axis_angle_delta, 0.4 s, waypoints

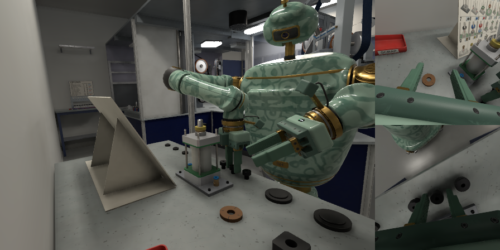R 395 -45 874, 1 1 -100, 39 92 1, 36. L 532 111 985, 60 -67 -44, -74 -67 0, 57. Base. Camera 893 317 1125, -64 -74 -18, -75 66 -5

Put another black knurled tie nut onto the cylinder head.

right position: 0.0 0.0 0.6; gripper: 0.0
left position: 0.0 -0.1 -0.1
base: 0.0 0.0 0.0
